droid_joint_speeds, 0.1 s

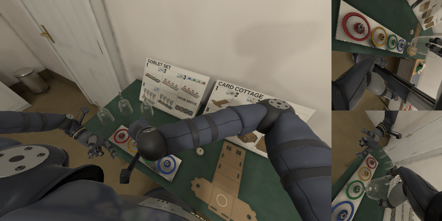R joints 81 -7 -97 119 37 -81 51, 303 182 218, 34 -8 -94, 29 96 2, 68, tips 16 6 125, 24 89 126, 6 89 125, -10 43 56, -22 42 51. L joints 52 95 -105 102 150 -68 3, 196 337 145, -57 -82 2, -44 32 84, 92, tips 15 7 124, 23 -101 126, 6 -100 125, -10 -40 66, -21 -39 59. Torso joints 747. Base. Head 20 51. Camera 121 27 673, 59 21 -78, 34 -94 0

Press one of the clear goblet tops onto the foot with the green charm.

[-0.21, 0.02, 0.04, -0.06, -0.09, -0.04, -0.15, 0.45, 0.000, 0.000, 0.000, 0.000, 0.000, 0.000, 0.000, 0.000, 0.000, 0.000, 0.000, 0.000, 0.000, 0.000, 0.000, -0.02, -0.04, -0.03, -0.04, 0.02, 0.02, -0.05, 0.04, 0.000, 0.000, 0.000, 0.000, 0.000, 0.000, 0.000, 0.000, 0.000, 0.000, 0.000, 0.000, 0.000, 0.000, 0.000, 0.019, 0.000, 0.000, 0.00, 0.00, 0.00]
